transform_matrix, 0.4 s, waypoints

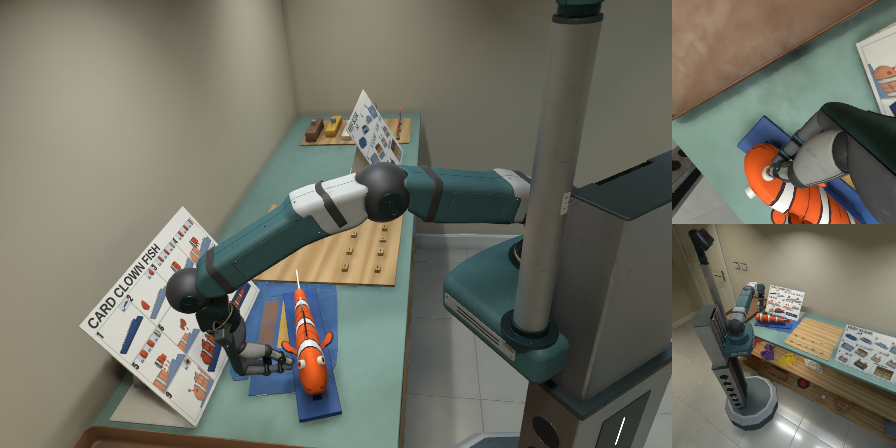R 185 516 951, -29 -84 -45, 19 41 -89, 0, tips 15 43 124, 17 53 126, 6 45 63. Base. Camera -453 681 1637, 77 -36 -52, -47 -88 -9
matrix: -0.935 0.195 -0.295 0.185 0.351 0.413 -0.840 0.516 -0.042 -0.890 -0.455 0.951; gripper: 0.000; thumb: 0.015 0.043 0.124; index: 0.017 0.053 0.126; middle: 0.006 0.045 0.063
base: 0.000 0.000 0.000

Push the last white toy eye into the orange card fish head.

matrix: -0.935 0.194 -0.296 0.185 0.352 0.413 -0.840 0.523 -0.040 -0.890 -0.454 0.954; thumb: 0.016 0.053 0.121; index: 0.018 0.043 0.122
